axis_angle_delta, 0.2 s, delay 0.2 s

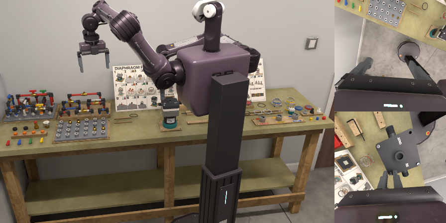R 479 51 183, 0 0 -100, -85 53 0, 15. L 314 466 497, 0 0 -100, 0 -100 0, 110. Base. Camera -1135 756 1064, 80 -36 -49, -41 -91 0

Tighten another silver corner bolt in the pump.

right position: -0.1 0.2 0.0; rotation: 0.00 0.00 1.00 52.1
left position: 0.0 0.1 0.0; rotation: -0.97 -0.18 0.14 0.1
base: 0.0 0.0 0.0
